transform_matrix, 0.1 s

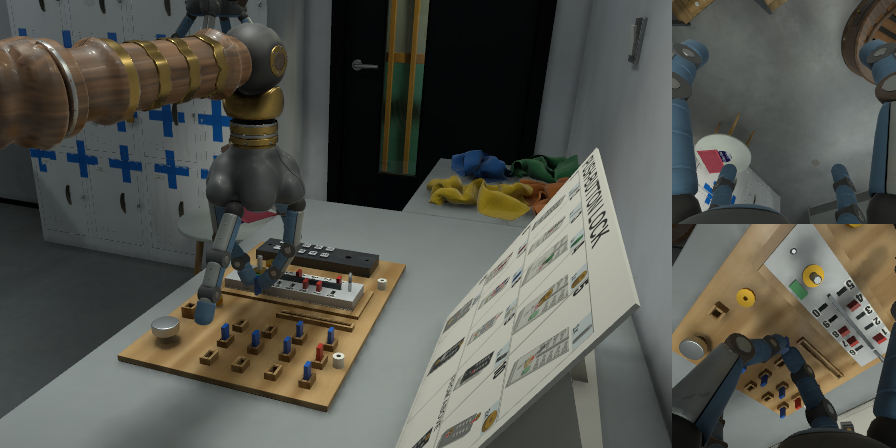R 695 -74 68, 0 0 -100, 97 -25 0, 1, tips 0 -10 179, 136 0 166, 0 11 179, -136 0 165. L 489 542 284, 0 0 -100, 0 -100 0, 195, tips 0 110 179, 110 0 179, 0 -110 179, -110 0 179. Camera 839 -767 402, -5 94 -34, 100 7 3
right matrix: 0.252 0.968 0.001 0.695 0.968 -0.252 0.000 -0.074 0.000 0.001 -1.000 0.068; gripper: 0.001; thumb: 0.000 -0.010 0.179; index: 0.136 0.000 0.166; middle: 0.000 0.011 0.179; ring: -0.136 0.000 0.165
left matrix: 1.000 0.000 -0.002 0.489 0.000 -1.000 0.002 0.542 -0.002 -0.002 -1.000 0.284; gripper: 0.195; thumb: 0.000 0.110 0.179; index: 0.110 0.000 0.179; middle: 0.000 -0.110 0.179; ring: -0.110 0.000 0.179

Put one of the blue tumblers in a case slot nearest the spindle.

right matrix: 0.243 0.970 0.001 0.709 0.970 -0.243 -0.001 -0.034 0.000 0.002 -1.000 0.069; gripper: 0.000; thumb: 0.000 -0.007 0.178; index: 0.136 0.000 0.165; middle: 0.000 0.006 0.177
left matrix: 1.000 0.000 -0.001 0.490 0.000 -1.000 0.001 0.543 -0.001 -0.001 -1.000 0.284
